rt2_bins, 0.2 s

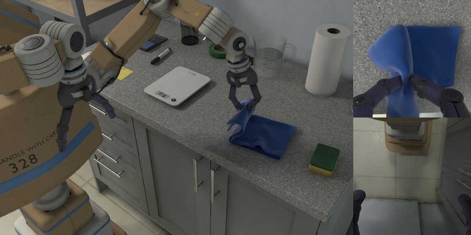R 280 54 1167, 0 0 -100, 0 100 0, 126, tips 0 -74 146, 0 74 147. L 437 519 1012, 21 11 -97, 95 21 23, 3, tips 0 2 145, 0 -17 145. Camera 885 -277 1726, -53 56 -64, 75 65 -6

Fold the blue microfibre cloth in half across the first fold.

0 128 128 128 128 128 128 0 128 128 128 128 128 128 128 128 128 128 128 128 255 128 128 128 128 128 128
